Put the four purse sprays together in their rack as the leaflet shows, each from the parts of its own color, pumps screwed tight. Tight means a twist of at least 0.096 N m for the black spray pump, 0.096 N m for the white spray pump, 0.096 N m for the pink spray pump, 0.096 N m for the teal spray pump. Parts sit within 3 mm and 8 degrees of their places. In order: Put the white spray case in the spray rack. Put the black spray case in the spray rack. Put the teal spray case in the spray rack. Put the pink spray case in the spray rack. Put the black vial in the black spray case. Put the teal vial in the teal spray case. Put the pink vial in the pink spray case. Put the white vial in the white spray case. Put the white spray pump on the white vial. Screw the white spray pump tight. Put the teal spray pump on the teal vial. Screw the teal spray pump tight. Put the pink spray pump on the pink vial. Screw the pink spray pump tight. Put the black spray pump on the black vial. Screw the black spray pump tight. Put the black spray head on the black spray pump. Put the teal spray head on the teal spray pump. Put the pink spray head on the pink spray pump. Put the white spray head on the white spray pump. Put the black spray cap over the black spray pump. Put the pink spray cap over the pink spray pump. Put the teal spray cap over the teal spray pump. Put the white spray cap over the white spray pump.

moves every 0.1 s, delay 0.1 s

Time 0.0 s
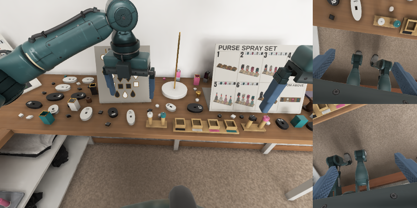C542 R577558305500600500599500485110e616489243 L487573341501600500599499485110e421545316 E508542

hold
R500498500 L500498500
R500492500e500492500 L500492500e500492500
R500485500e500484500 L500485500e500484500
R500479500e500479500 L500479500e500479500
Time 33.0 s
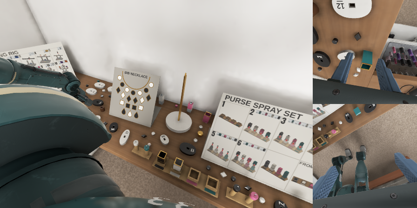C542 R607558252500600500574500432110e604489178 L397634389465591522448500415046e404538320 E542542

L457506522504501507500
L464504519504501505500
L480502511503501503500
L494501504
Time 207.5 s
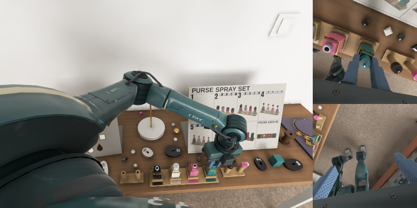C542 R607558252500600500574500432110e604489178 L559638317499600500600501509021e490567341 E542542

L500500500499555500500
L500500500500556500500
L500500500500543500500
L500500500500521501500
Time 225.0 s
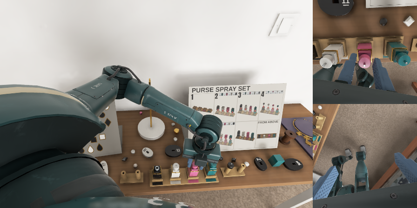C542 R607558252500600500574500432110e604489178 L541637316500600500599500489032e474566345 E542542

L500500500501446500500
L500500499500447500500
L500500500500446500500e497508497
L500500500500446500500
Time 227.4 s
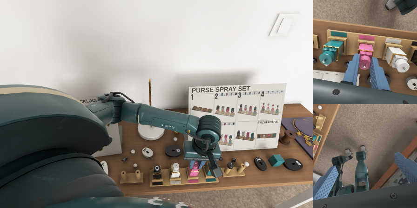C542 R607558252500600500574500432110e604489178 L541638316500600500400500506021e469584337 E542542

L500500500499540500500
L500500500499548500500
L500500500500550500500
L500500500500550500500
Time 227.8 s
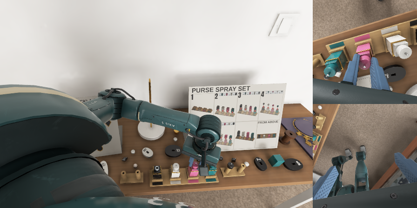C542 R607558252500600500574500432110e604489178 L541638316500600499415500553021e470581339 E542542

L500500500500551500500
L500500500500550500500
L500500500499550499500
L501501500499550499500
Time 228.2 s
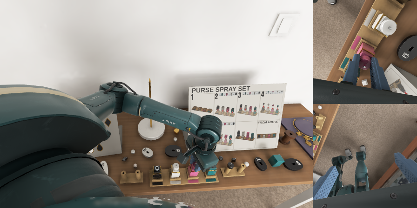C542 R607558252500600500574500432110e604489178 L541638316499600500475500597021e471576341 E542542

L501501500500551500500
L501500500500551500500
L500500500499550500500
L500501500499550500500
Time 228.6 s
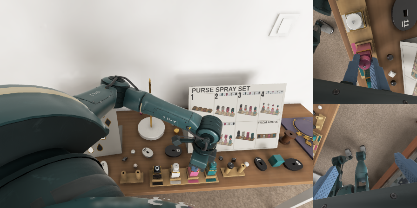C542 R607558252500600500574500432110e604489178 L541638316499600500549500587021e472572343 E542542

L500501500499550500500
L500500500499550500500
L500500500499550500500e504488504
L500500500500551500500
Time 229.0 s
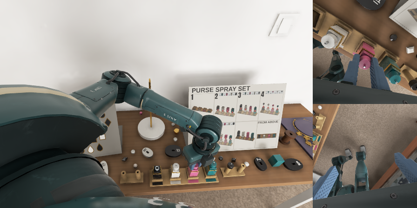C542 R607558252500600500574500432110e604489178 L541638316499600500598501520021e474566345 E542542

L500500499500550500500
L500500500499551500500
L500500500499551500500
L500501500499550500500
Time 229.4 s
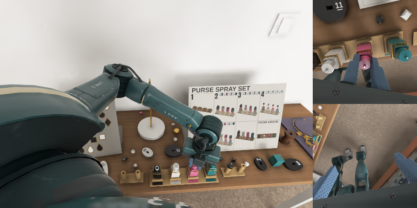C542 R607558252500600500574500432110e604489178 L541638316500600500584500447021e476563346 E542542

L500500499500550500500
L500500499500550500500
L500500500499551500500
L500500500499551501500
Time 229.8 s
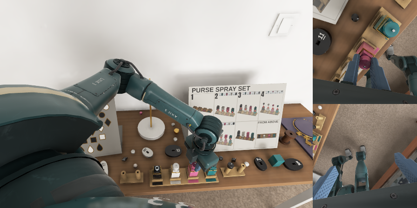C542 R607558252500600500574500432110e604489178 L541638316500600501534501406021e477560347 E542542

L500500500500547500500
L500500499500529500500
hold
hold
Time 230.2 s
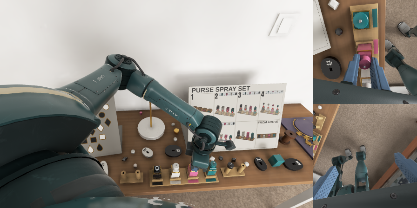C542 R607558252500600500574500432110e604489178 L541638316500600501471501404021e478557347 E542542

L500500500499500500500
hold
hold
L500500500500500500514
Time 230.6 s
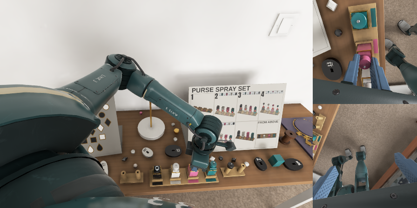C542 R607558252500600500574500432110e604489178 L541638316500600500471500404021e478557347 E542542

L500500500500500500511
hold
hold
L500500500500496500500
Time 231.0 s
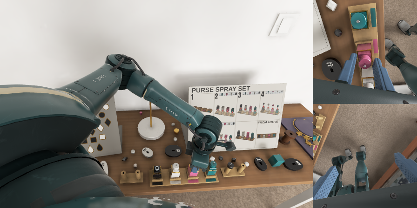C542 R607558252500600500574500432110e604489178 L541638316500600500471501404032e478557347 E542542

L500500500500477500500
L500500500500457500500
L500500500500448500500
L500500500500447500500e497506499
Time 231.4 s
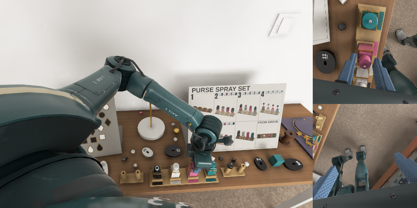C542 R607558252500600500574500432110e604489178 L541638316500600500504500400032e477559347 E542542

L500500500500447500500
L500500500501446500500
L500500500501446500500
L500500500500447500500
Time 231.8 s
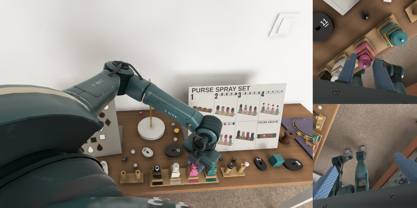C542 R607558252500600500574500432110e604489178 L541638316500600500575500434032e476562346 E542542

L500500500500446500500
L500500500500446500500
L500500500501447500500
L500500500501446500500
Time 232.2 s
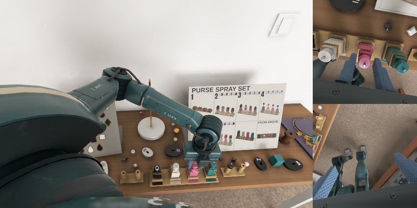C542 R607558252500600500574500432110e604489178 L541638316500600500600500509032e474567345 E542542

L500500499500446499500e497506498
L500500500500446499500
L500500500500447500500
L500500500500447500500
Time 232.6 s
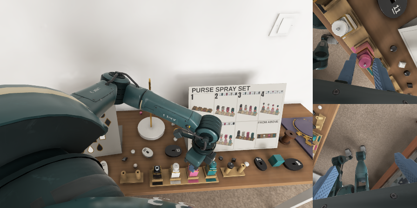C542 R607558252500600500574500432110e604489178 L541637316500600500561500579032e472570344 E542542

L500500500501447500500
L500501499501445500500
L501501499500446500500
L501500500500447500500
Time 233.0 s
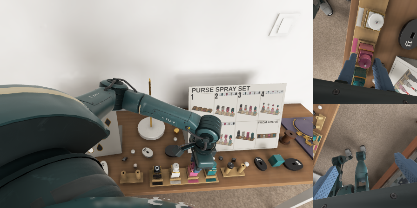C542 R607558252500600500574500432110e604489178 L541638316500600500485500599032e471575342 E542542

L500500500500446500500
L500500500500446500500
L500500500500447500500
L500500500501450500500
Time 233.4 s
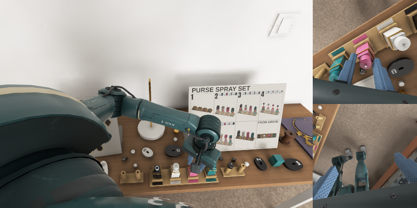C542 R607558252500600500574500432110e604489178 L541638316500600499417501557032e469580339 E542542

L500500500501465500500
L500500500500482500500
L500500500500493500500
hold
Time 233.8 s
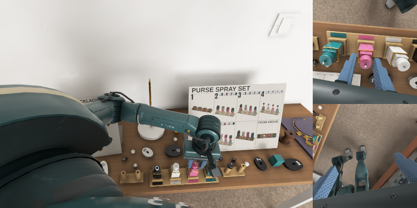C542 R607558252500600500574500432110e604489178 L541638316501600500400501507032e469584337 E542542

hold
L500500500500500500468
hold
hold
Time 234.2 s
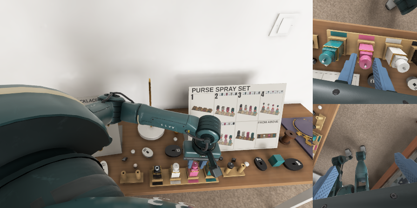C542 R607558252500600500574500432110e604489178 L541638316501600500400501505023e469584337 E542542

hold
L500500500500504500500
L500500500500522500500
L500501499500540501500
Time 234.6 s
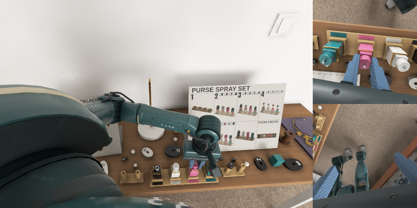C542 R607558252500600500574500432110e604489178 L541638316501600500401501512021e469584337 E542542

L500501500499548501500
L500501500499550500500
L500501500499551500500
L500501500500550500500
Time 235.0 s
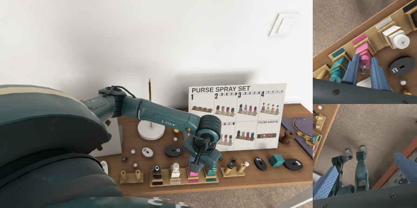C542 R607558252500600500574500432110e604489178 L541638316500600500433500574021e470580340 E542542

L500501500500551500500e503487507
L500501500500551500500
L500501500499550500500
L500501500499550500500
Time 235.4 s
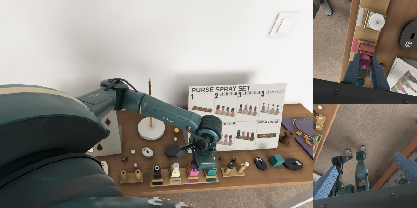C542 R607558252500600500574500432110e604489178 L541637316499600500513500599021e472573343 E542542

L500501500499551499500
L501501500500551499500
L501501500500550500500
L501501500500550500500
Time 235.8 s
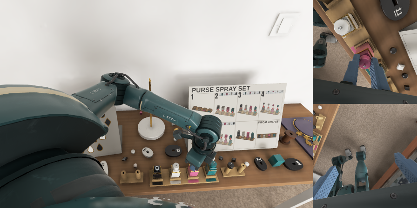C542 R607558252500600500574500432110e604489178 L541638316499600500571500570021e473570344 E542542

L501501500499551500500
L500501500499550500500
L500501499499551499500
L500501499499551499500
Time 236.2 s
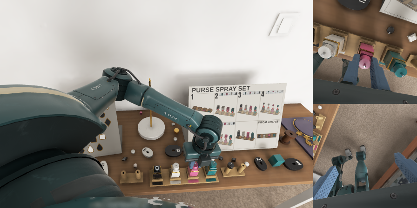C542 R607558252500600500574500432110e604489178 L541638316500600500600500492021e474566345 E542542

L501501499499551500500
L501501500500550500500
L500501500500551500500
L500501499499551500500e504489502
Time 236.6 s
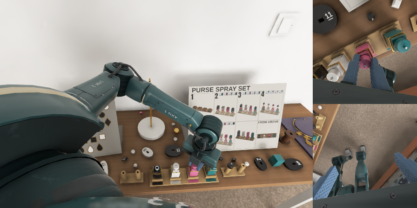C542 R607558252500600500574500432110e604489178 L541638316500600501566501425021e476562346 E542542

L500501499499551500500
L500501499499550500500
L500501499499550500500
L500501499500547500500
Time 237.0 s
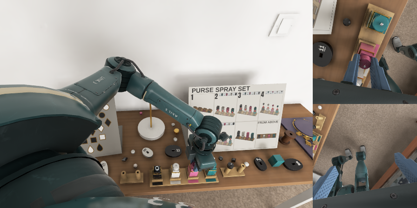C542 R607558252500600500574500432110e604489178 L541638316500600500506500400021e477559347 E542542

L500501500500529500500
L500501500499511500500
hold
hold
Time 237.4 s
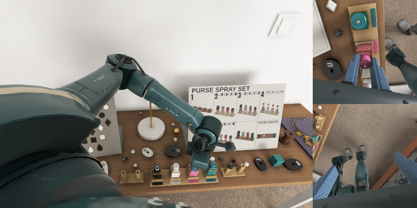C542 R607558252500600500574500432110e604489178 L541638316500600500470501405021e478557347 E542542

L500501500500499500515
L500501500500499500511
hold
L500500500
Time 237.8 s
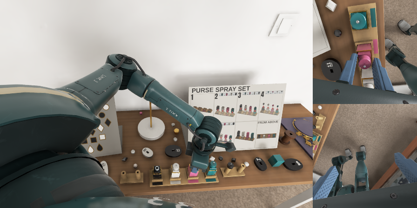C542 R607558252500600500574500432110e604489178 L541638316500600500470501405032e478557347 E542542

L500499500500496500500
L500499500500477500500
L500500500500457500500
L500500500500448500500
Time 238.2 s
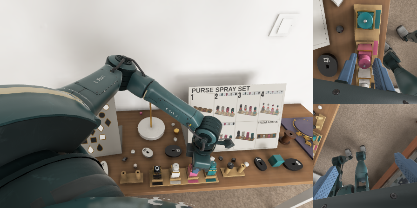C542 R607558252500600500574500432110e604489178 L541638316500600500494500400032e478558347 E542542

L500500500500446500500
L500500500501446500500
L500500500501447500500e498506499
L500500500500446500500
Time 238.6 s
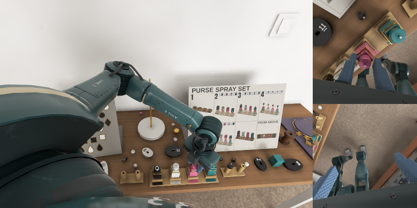C542 R607558252500600500574500432110e604489178 L541638316500600501575501434032e476562346 E542542

L500500500500446500500
L500500500500446500500
L500500500501447500500
L500500500501446500500
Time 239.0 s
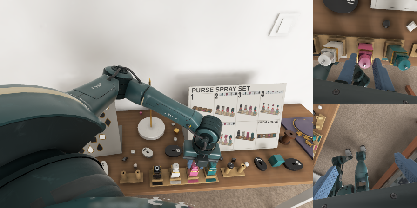C542 R607558252500600500574500432110e604489178 L541638316499600500600501499032e475565345 E542542

L500500499500446499500
L500500500500447499500
L500500500501447500500
L500500500501446500500
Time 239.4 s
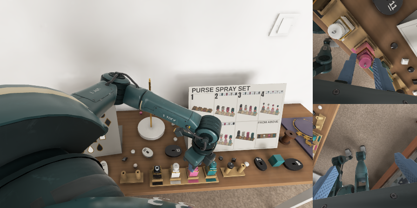C542 R607558252500600500574500432110e604489178 L541638316500600500569500572032e473570344 E542542

L501500500500446500500e498508497
L500500500500446500500
L500500500500446500500
L500500499500447500500
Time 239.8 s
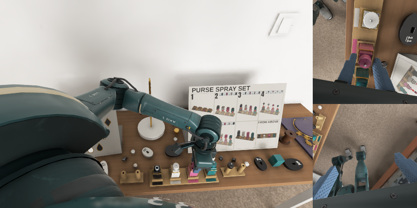C542 R607558252500600500574500432110e604489178 L541638316500600499485501599032e471575342 E542542

L501500500501447500500
L500501500501446500500
L500501500500446500500
L500500500500446500500
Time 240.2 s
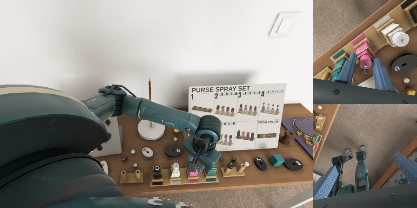C542 R607558252500600500574500432110e604489178 L541638316500600500424500565032e470579340 E542542

L500500500501449500500
L500500499501465500500
L500500500500483500500
L500500500500493500500
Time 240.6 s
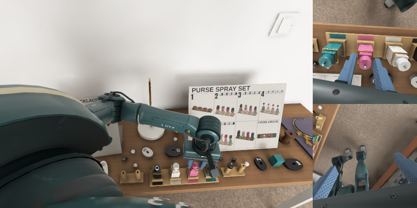C542 R607558252500600500574500432110e604489178 L541638316500600500400500507032e469584337 E542542

L500500500
hold
L500500500500501500468
hold
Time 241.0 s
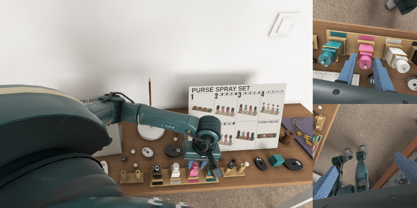C542 R607558252500600500574500432110e604489178 L541638316500600500400500505032e469584337 E542542

hold
hold
L500500500500503500500
L500500500500522500500
